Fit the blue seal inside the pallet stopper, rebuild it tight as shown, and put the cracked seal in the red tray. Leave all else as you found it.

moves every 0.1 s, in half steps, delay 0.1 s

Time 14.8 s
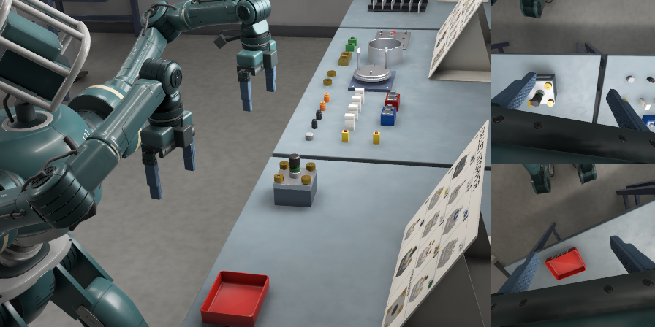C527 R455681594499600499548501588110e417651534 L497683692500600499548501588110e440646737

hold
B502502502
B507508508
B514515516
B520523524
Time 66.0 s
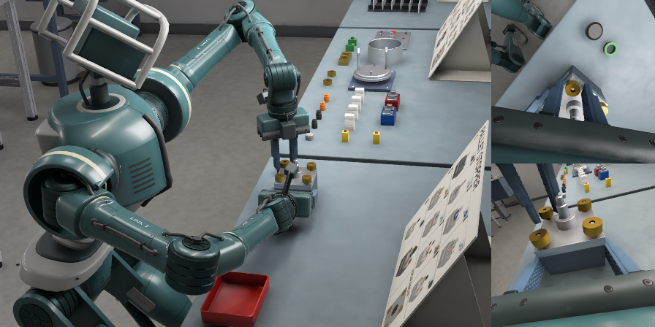C527 R514726655522529593597502477084e465693541 L510716670499600499600502506028e491650742

L500498500501600498500
L500500500500602500500e500498500
L500500500500600500500
L500500500500600500500
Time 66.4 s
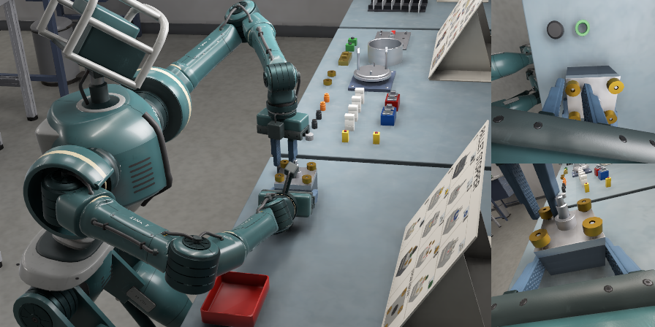C527 R514726655522529593597502477084e465693541 L510716670499600500576501435028e491650742

L500500500500600500500e498500499
L500500500500598500500
L501500498500600500500
L501500498500600500500e501498498
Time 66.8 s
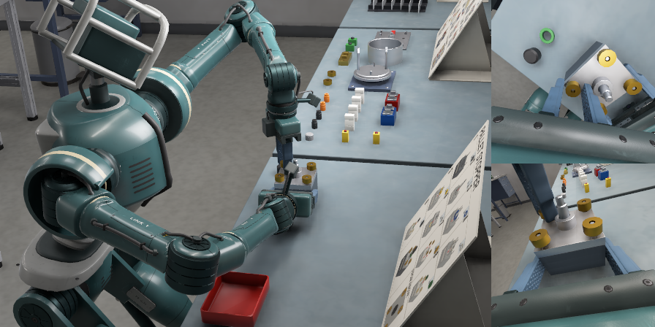C527 R514726655522529593597502477084e465693541 L510716669499600501510501400028e491651742

L500500500500600500500
L498498499500600500500
L500500500500596500500
L500500500500580500500
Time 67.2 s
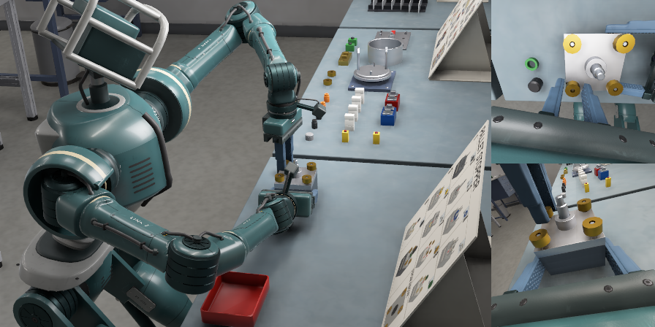C527 R514726655522529593597502477084e465693541 L509716668500600501438501421028e492652742

L500500500500558500500
L500500500500530500500
L500500500500508500472
hold
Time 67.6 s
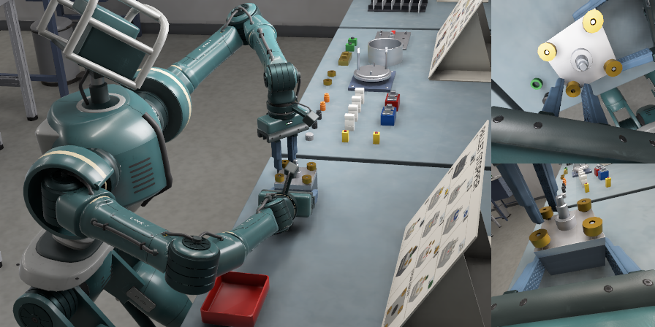C527 R514726655522529593597502477084e465693541 L509716668501600501414501448027e492652742

hold
hold
hold
hold
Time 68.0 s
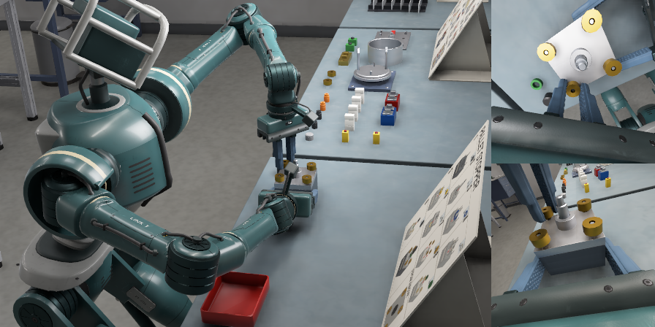C527 R514726655522529593597502477084e465693541 L509716668501600501414501448020e492652742

L500500500500478500500
L500500500500454500500
L500500500500430500500
L500500500500410500500
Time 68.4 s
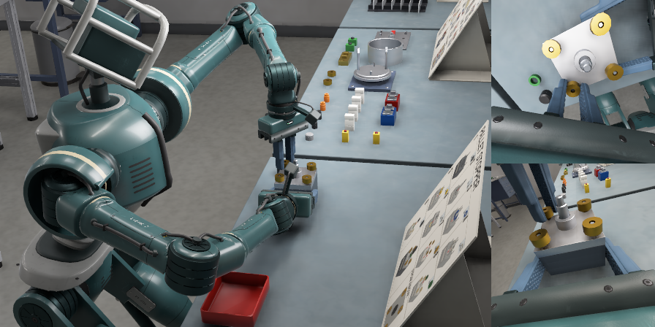C527 R514726655522529593597502477084e465693541 L509716668500600501429501429020e491650741

L498500499500402500500e495488497
L498500499500400500500
L498500499500400500500
L498500499500400500500
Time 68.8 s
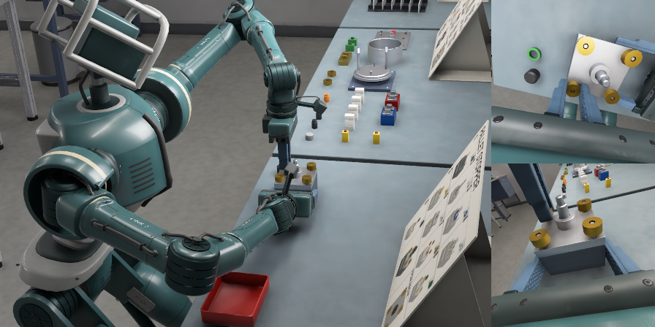C527 R514726655522529593597502477084e465693541 L510716669500600501496501400020e490647741

L498500499500398500500e496486496
L499500497500400500500
L499500497500400500500
L499500497500400500500
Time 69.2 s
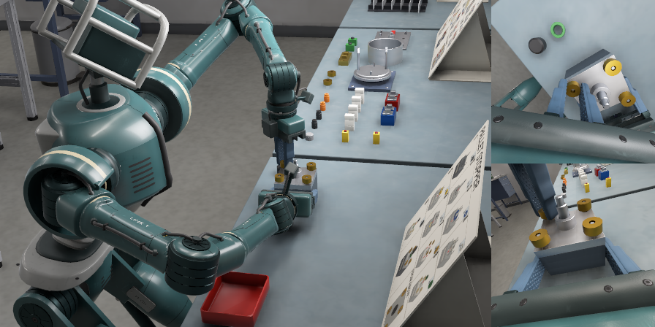C527 R514726655521529593597502477084e465693541 L510716670499600501567501425020e488643739

L499500497500400500500
L501500498500400500500
L501500498500400500500e491482491
L501500498500400500500
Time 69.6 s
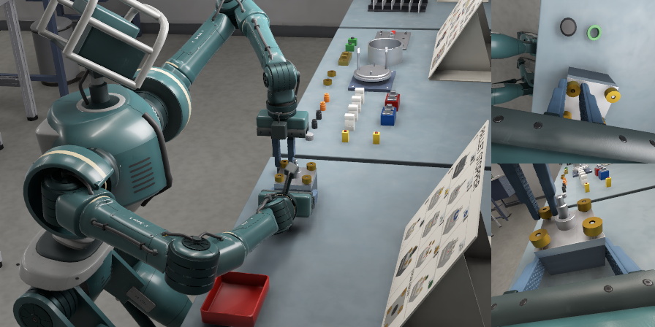C527 R514726655521529593597502477084e465693541 L510716670499600500600501493020e486638737

L501500498500400500500e497496496
L501500498500400500500
L501500498498400499500e501498498
L502500496500400500500e502502501
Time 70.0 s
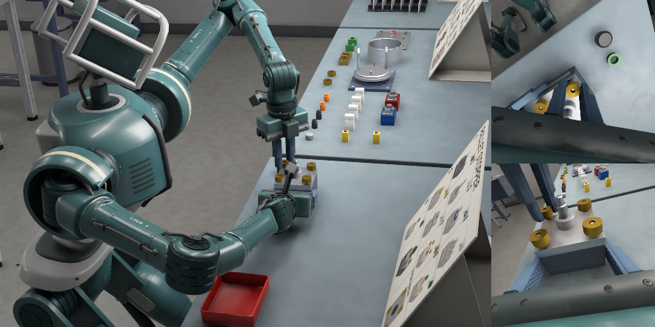C527 R514726655522529593597502477084e465693541 L509716671499600499577501564020e485637737

L503500499500400500500e502504501
L503500499501400498500e500500500
L503500499501398498500e502500501
L503500499500398500500e500500500
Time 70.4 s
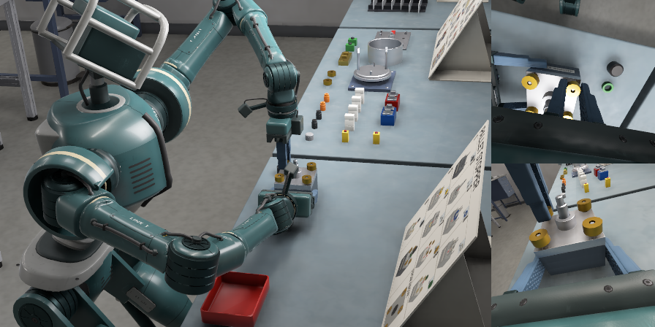C527 R514726655522529593597502476084e465693541 L508716670500600499511501599020e485637737

L503500499500400500500e502500501
L503500499501400498500e501500498
L503500499501400498500e502502501
L503500499501400498500e500500500
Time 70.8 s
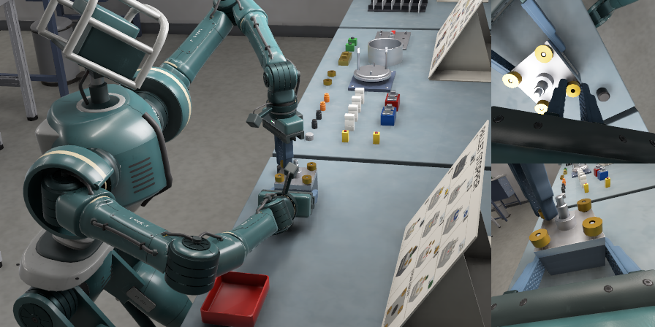C527 R514726655522529593597502476084e465693541 L508716669500600499439501579020e485638737

L502500501500400500500
L500498500500402500500
L500496500501420498500
L500496500500444500500e493486492
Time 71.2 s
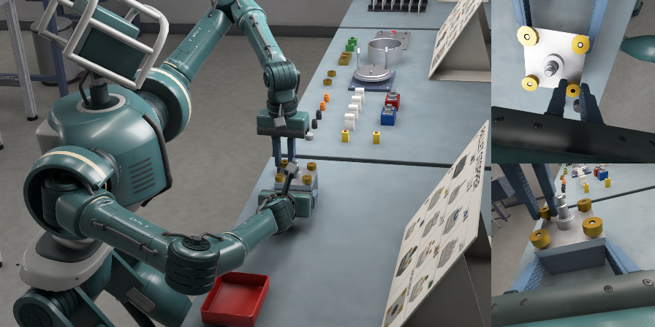C527 R514726655522529593597502477084e465693541 L509716669501600500401501517020e483633735

L500494500500472500500
L500494500501490498500
hold
hold
